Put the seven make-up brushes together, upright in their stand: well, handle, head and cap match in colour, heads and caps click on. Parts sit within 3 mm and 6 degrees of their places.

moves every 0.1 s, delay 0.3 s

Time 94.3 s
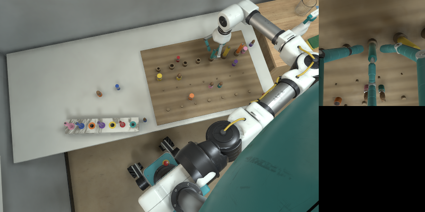C575 R570784396501600503588500452034t500476699i520512699m480511700e625686325

Rt500509498i489493497m511494497
Rt500495502i508504503m491505503
Ri506503502m493504502
Rt500494502i508505503m490505503
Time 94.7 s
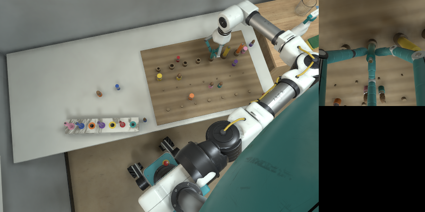C575 R570784396501600503588500452017t500483698i512507697m489507698e625686325

Rt500498501i502502501m497502501
hold
Rt500503500i497498500m504498500
Rt500506500i495497500m505497500
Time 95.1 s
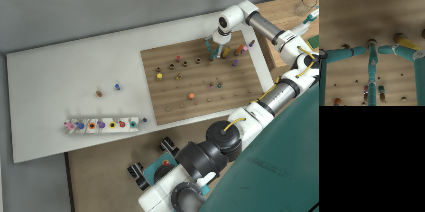C575 R570784396501600503588500452030t500479700i518511700m482511700e625686325

Rt500506500i495497500m505497500
Rt500506500i495497500m505497500
Rt500504498i496497498m505497498
Rt500513495i484490493m517490493
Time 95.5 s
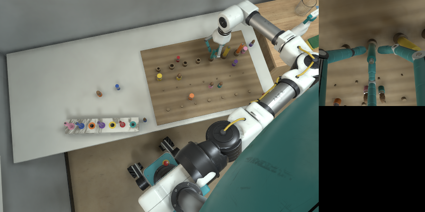C575 R570784396501600503588500452021t500483700i515509700m485509700e625686325

Rt500502499i497498499m503498499
Rt500509498i489494496m512493496
Rt500519493i477487490m523486489
Rt500527489i467482483m532481483
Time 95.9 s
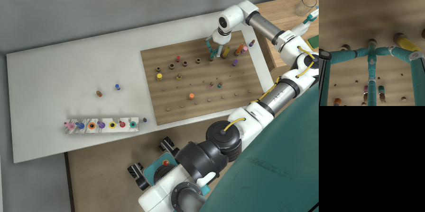C575 R570784396501600503588500452011t500488698i511506699m490506699e625686325

Rt500523490i470483485m529482485
Rt500521492i473483487m527483486
Rt500519493i475484488m526484488
R499497498m526485488
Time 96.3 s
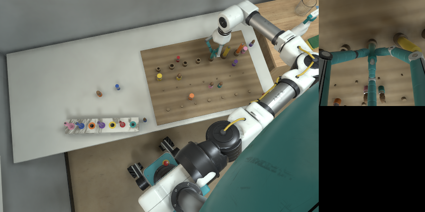C575 R570784396501600503588500452010t500489698i510507699m490506699e625686325

R499494498t500518493i476484488m525485488
R499491498
R500489498
R499488498
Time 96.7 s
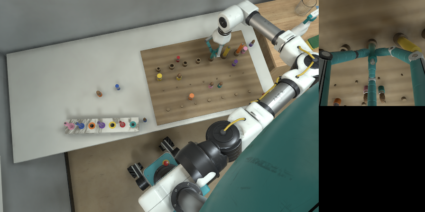C575 R570784396501600503588500452010t500489698i510507699m490506699e625686325

R499486498
R499484499
R499482499
R499480499
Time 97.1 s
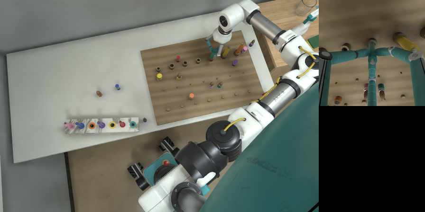C575 R570781395501600503588500452010t500489698i510507699m490506699e626685324

R499478498
R495472496
R489467491
R476469482
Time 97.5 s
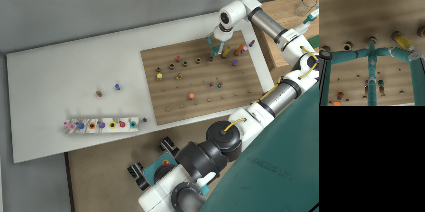C575 R570775395501600503588501452010t500489698i510507699m490506699e626685324

R462476472
R452486464
R446494460499500500500
R445498460
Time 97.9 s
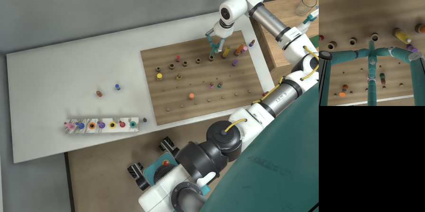C575 R565765392501600503588501452010t500489698i510507699m490506699e626684324

R444500460
R445500461
R445499461e477508524
R446498461
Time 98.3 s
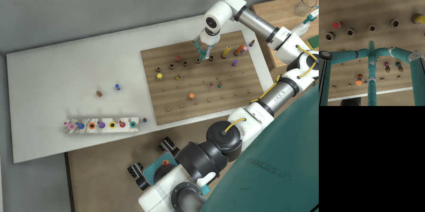C575 R547763380501600503588500452010t500489698i510507699m491506699e622687329

R445497462
R445498461e466510527
R445498462
R446497461
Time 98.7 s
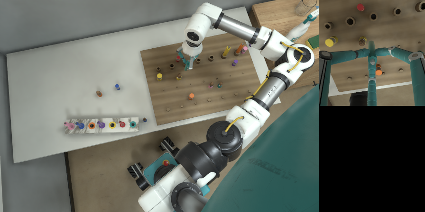C575 R528763368501600503588500452010t500489698i510507699m491506699e612690339

R446497460
R446497460e450510525
R446496460
R446497460t500517494i476483488m525486488
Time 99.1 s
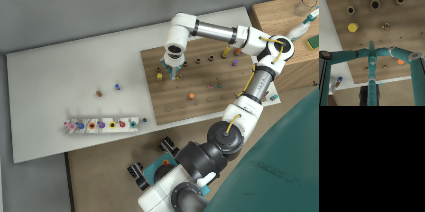C575 R509763355501600503588500452010t500489698i510507699m491506699e597695349

R447498459
R448499457
R450500454500500501500e438507510
R455500450
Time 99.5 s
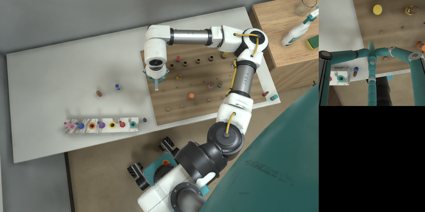C575 R490762343501600503588500452010t500489698i510506699m491506699e576698358

R462501447i477485489m523487489
R471501442
R478504439
R485509444
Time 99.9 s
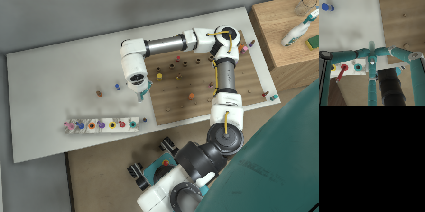C575 R472762328501600503588501452010t500489698i511506699m491506699e553700361

R490514454t500516494
R495519471m522487489
R498519484
R500514493
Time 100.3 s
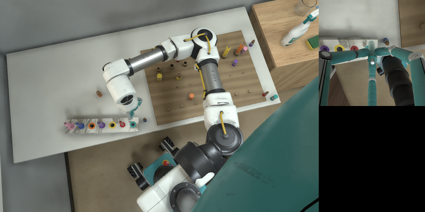C575 R464765309501600503588501452010t500489698i511506699m491506699e536704360

Rt500517494i476484488m523486489
hold
hold
hold
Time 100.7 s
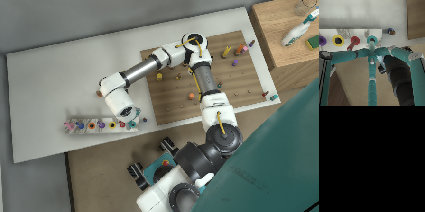C575 R464771303500600503588501452010t500489698i511506699m491506699e534708359

hold
hold
R500500499
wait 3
R499500499500500499500t501516495i477485489m522487490
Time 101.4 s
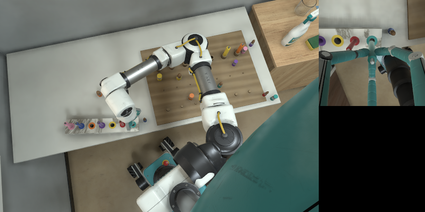C575 R464771303500600502588501452010t500489698i511506699m491506699e534708359

R499502499
R499505499500500498500
R499507498
R499508498t501515495i479487490m520488491
R499508498t501515495m519489492
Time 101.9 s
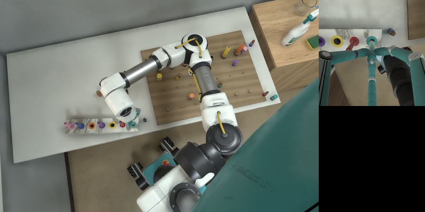C575 R463772303501600502588500452010t500488699i511506699m491505699e534708358

R499507499t501514495i480487491
R499505499t501514495m518489492
Rt501514495
R500501499
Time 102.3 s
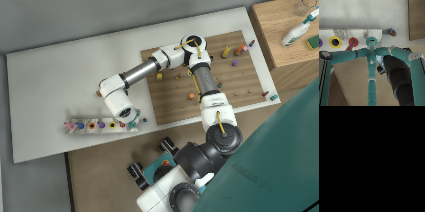C575 R463775303502600502588499452010t500488699i511506699m491506699e533710358

hold
hold
hold
R500499498
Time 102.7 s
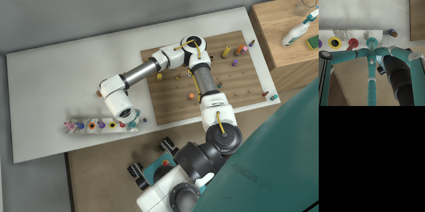C575 R463776303502600502588499452010t500488699i511506699m491505699e534710358

R501499498
R501500498
R500501498
R500502498
R499503499
R500504499
R500505499
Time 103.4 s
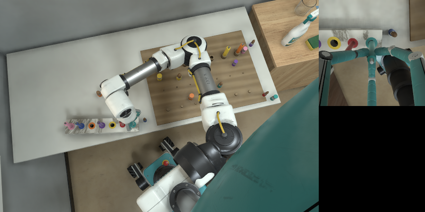C575 R463777303502600502588499452010t500488699i511506699m491505699e534711358

R501506499
R501507499
R500508499
R500508499
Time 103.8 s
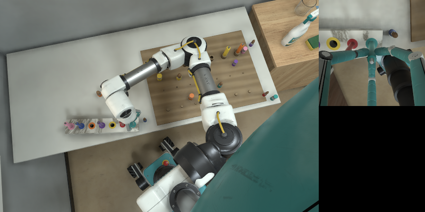C575 R463779303502600502588499452010t500488699i511506699m491505699e534712358

R500507499
R500506498
R500505498
hold
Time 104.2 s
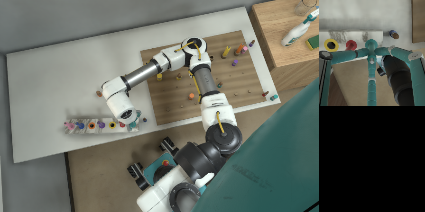C575 R464782303502600502588499452010t500488699i511506699m491505699e535713357

hold
hold
hold
Rt500507498i490493496m509495497
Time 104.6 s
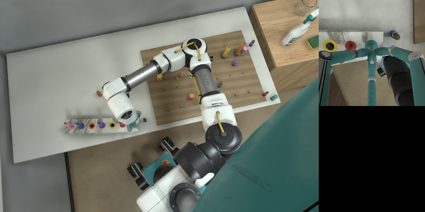C575 R464783303502600502588499452010t500488699i511506699m491505699e535714357

Rt500500501i500500501m500500501
Rt500499500i501500500m499500500
Rt500499499i501501499m499501499
Rt500498499i501501499m499501499
Rt500498500i502501500m498501500
Rt500491500i507504500m492504500
Rt500491500i508504500m491505500
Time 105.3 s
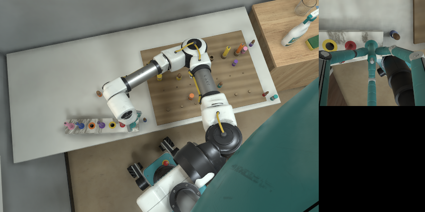C575 R464783303502600502588499452015t500486699i513507699m489507699e535714357

R499500499t500493500i506504500
hold
R500498498
R500495498
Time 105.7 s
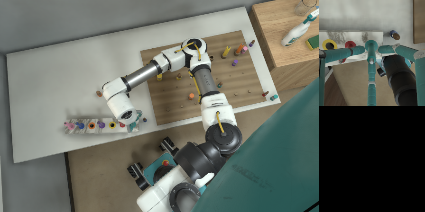C575 R464783303502600502588499452034t500476699i520511699m480511699e535714357

R500492498
R500489499
R500487499
R499484499
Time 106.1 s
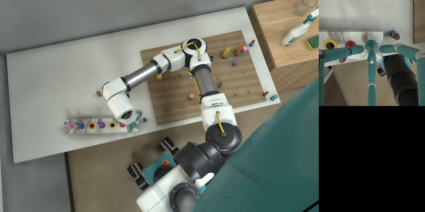C575 R464782303502600502588499452035t500476699i521512699m479512699e535713357

R499481499
R499479499
R500482498500500499500
R500488498
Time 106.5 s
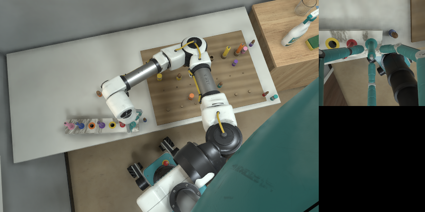C575 R463777303502600502588499452035t500476699i521512699m479512699e534711358

hold
hold
hold
R501492499
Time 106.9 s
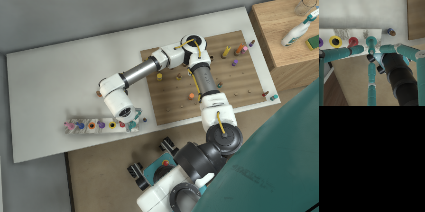C575 R463773303503600502588499452035t500476699i521512699m479512699e533709358

R503484500
R510477506
R519475513t500496500i504502500m497502500e527482508
R531480524t500494500i505503500m495503500
R541487532
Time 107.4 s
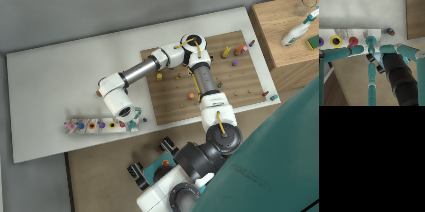C575 R464770304503600502588499452035t500476699i521512699m479512699e534707359

R548495537500500500500
R550499538
R551500538
R551501538
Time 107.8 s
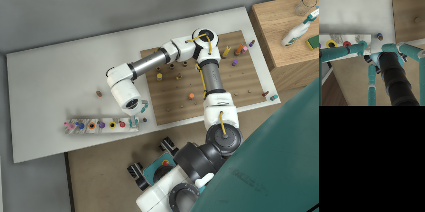C575 R475764312502600502588499452046t500470699i525515699m475515699e552702361

R550500539
R548499540
R548498540501500500500
R549498540
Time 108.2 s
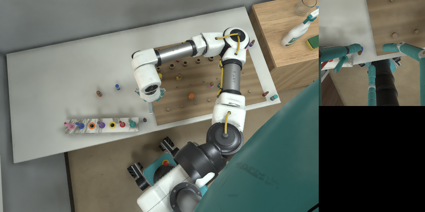C575 R493764325502600502588499452047t500470699i526515699m474515699e580699356

R550498540
R550499539
R549499540500500500500
R549498540
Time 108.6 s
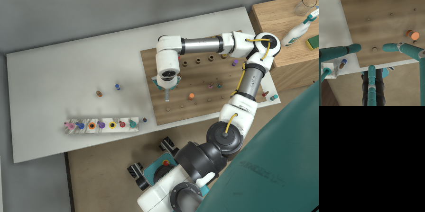C575 R510764339502600502588500452047t500470699i526515699m474515699e603694346

R549498540
R550498539
R550498539
R551498538501500500500
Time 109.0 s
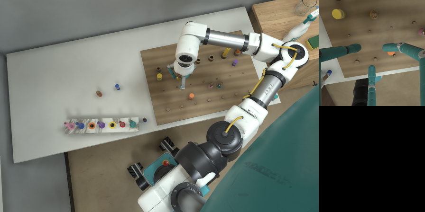C575 R528764353501600502588500452047t500470699i526515699m474515699e618688333

R550498538e522491473
R550497538
R550498539
R551500539
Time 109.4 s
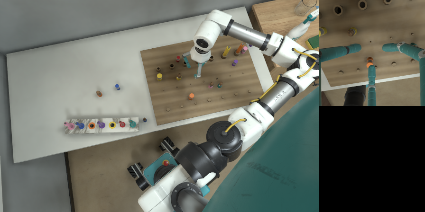C575 R545764366501600502588500452047t500470699i526515699m474515699e627683323

R551501539
R550500540
R549499540501500500500
R547501538e500503501
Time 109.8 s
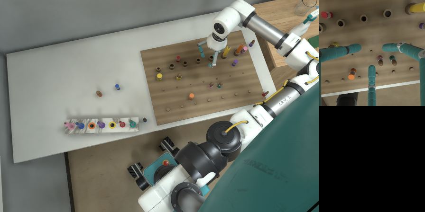C575 R563764380501600502588500452047t500470699i526515699m474515699e631681317

R542506533
R535511528
R524515519
R514516510
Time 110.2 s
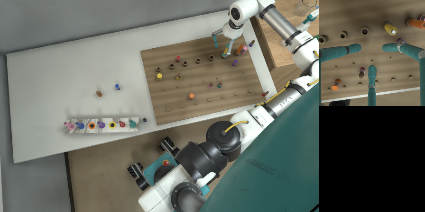C575 R580765393501600502588500452047t500470699i526515699m474515699e631682317

R506511503
hold
hold
hold
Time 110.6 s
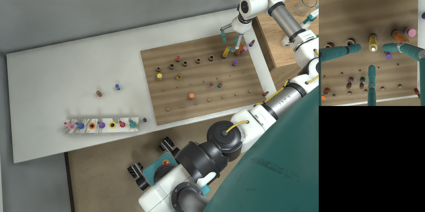C575 R589770400501600502588500452047t500470699i526515699m474515699e630682319

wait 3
R499498498
hold
hold
R499501498
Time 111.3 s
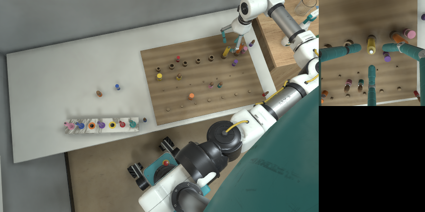C575 R589771400501600503588500452047t500470699i526515699m474515699e630682319

R499504497
R499509496
R499512496
R499513497
R499513498
R499513498
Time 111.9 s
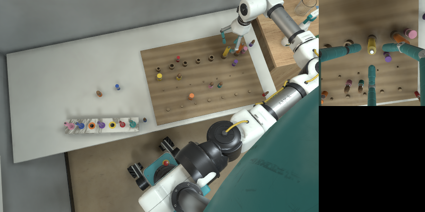C575 R589773399501600502588500452047t500470699i526515699m474515699e630682319

R500514499
R500514499
R500513499t500502500i498499500m502499500
R500511498t500504500i496498500m504498500
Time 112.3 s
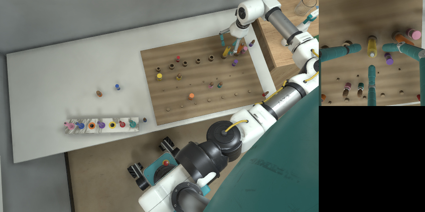C575 R588778399501600502588500452047t500470699i526515699m474515699e629683319

R500508498
Rt500504500i497498500m504498500
Rt500504500i497498500m503498500
Rt500507498i491494497m509494497
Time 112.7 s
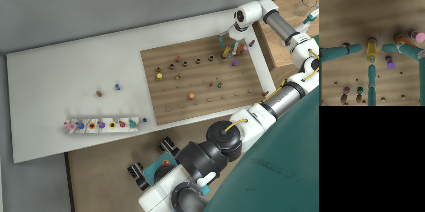C575 R589783399501600502588500452041t500473699i523514699m477513699e629683320

Rt500501500i499499500m501499500
Rt500506499i493496498m508496498
Rt500498502i504502502m496503502
hold
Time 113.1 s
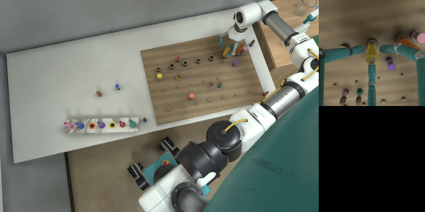C575 R589784399501600503588500452026t500479698i516509698m484509698e629684320

Rm495503502
Rt500499500
Rt500504500i498499500m502499500
Rt500506500i496498500m505497500
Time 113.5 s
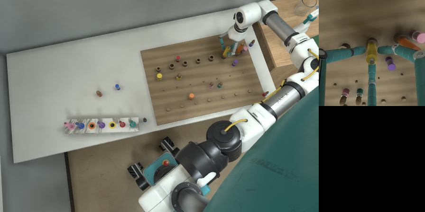C575 R589784399501600503588500452031t500478700i519511699m481511699e629683320

Ri496498500
Rt500505500i496498500m504497500
Ri496498500m504498500
Ri499499500m502499500
Rt500510496i489493495m512493495
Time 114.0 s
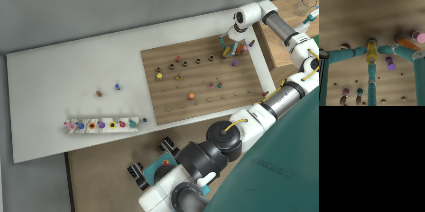C575 R589784399501600503588500452022t500483700i516509699m485509700e629683320

Rt500517493i479488491m521488490
Rt500517493
Ri479489491m520488491
Rt500516494i477487490m522486490
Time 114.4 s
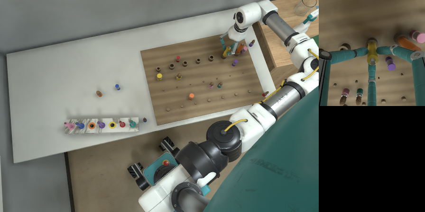C575 R589784399501600503588500452016t500487699i513507699m488507699e629683320

Rt500517494i476486489m523485489
Ri475486489m524485489
hold
hold
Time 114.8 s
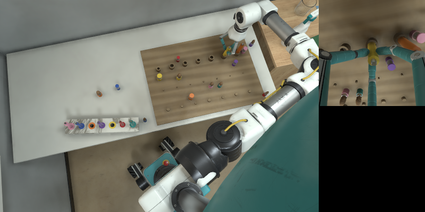C575 R589784399501600503588500452014t500488698i513507699m488507699e629683320

R500496498
R500494498t500516494i476487490m523486490
R500491498
R499490498
R499488499
R499486499
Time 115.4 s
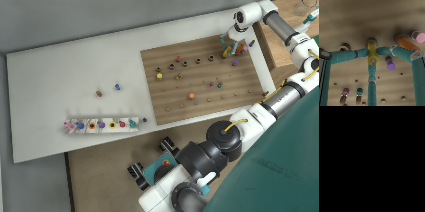C575 R589783399501600503588500452014t500488698i513507699m488507699e629683320

R499484499
R499483498
R499481498
R499478498
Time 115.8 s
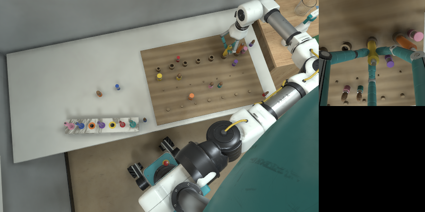C575 R589779399501600503588500452014t500488698i513507699m488507699e630683319

R495471496
R489465493
R474467485e501502500
R459474478
